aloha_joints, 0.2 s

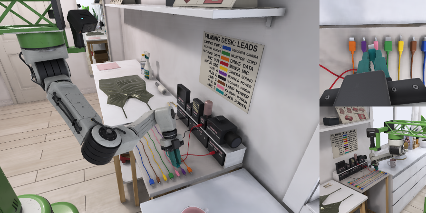R joints 73 70 -114 115 42 -94 131, 761 -226 852, 8 -41 -91, -98 -18 0, 15. Torso joints 461. Base. Camera 473 -799 1492, 30 82 -48, 94 -35 -1
[1.274, 1.218, -1.992, 2.007, 0.730, -1.648, 2.279, 0.16, 0.461, 0.000, 0.000, 0.000]

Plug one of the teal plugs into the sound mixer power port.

[1.287, 1.245, -2.004, 2.052, 0.716, -1.617, 2.201, 0.00, 0.461, 0.000, 0.000, 0.000]
